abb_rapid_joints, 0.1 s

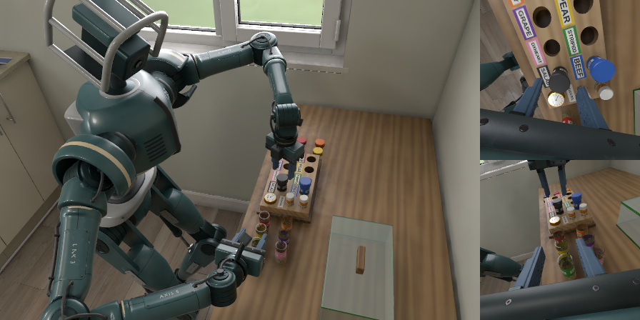R joints 41 68 -57 110 -40 47 -82, 407 -150 932, 8 94 -34, 100 -9 0, 48. L joints 99 34 -103 105 -85 81 -51, 434 121 919, -2 1 -100, 86 -50 -2, 52. Torso joints 368. Base. Camera 578 -738 1752, -23 71 -67, 96 27 -5
T_ROB_R: MoveAbsJ [40.5,68.2,-57.4,109.5,-40.5,47.3,-82.0], vmax, fine, tool0;
T_ROB_R: g_MoveTo 48.2;
T_ROB_L: MoveAbsJ [98.6,34.4,-103.5,104.9,-84.5,81.1,-51.1], vmax, fine, tool0;
T_ROB_L: g_MoveTo 51.6;
Set_torso [367.8];
Set_base [0.0,0.0,0.0];

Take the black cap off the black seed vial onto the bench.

T_ROB_L: MoveAbsJ [97.8,34.3,-103.8,104.8,-85.3,80.4,-51.1], vmax, fine, tool0;
Set_base [0.1,0.0,0.0];
